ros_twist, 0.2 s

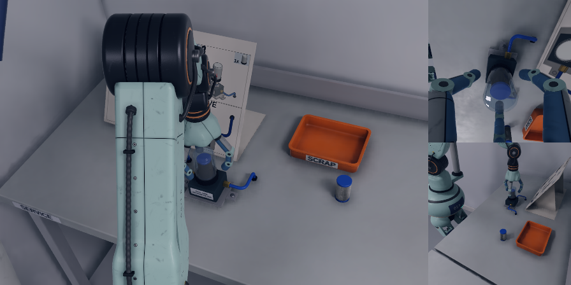R 427 171 102, 0 0 -100, 94 -33 0, 77, tips 0 -46 147, 41 24 147, -41 23 147. Base. Camera -214 -246 917, 61 37 -70, 43 -90 -10

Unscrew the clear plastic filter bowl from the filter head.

twist: {linear: {x: 0.000, y: 0.000, z: 0.000}, angular: {x: 0.00, y: 0.00, z: -2.07}}
gripper: {position: 0.077}
thumb: {thumb_x: 0.000, thumb_y: 0.000, thumb_z: 0.000}
index: {index_x: 0.000, index_y: 0.000, index_z: 0.000}
middle: {middle_x: 0.000, middle_y: 0.000, middle_z: 0.000}
cmd_vel: {linear: {x: 0.000, y: 0.000}, angular: {z: 0.00}}
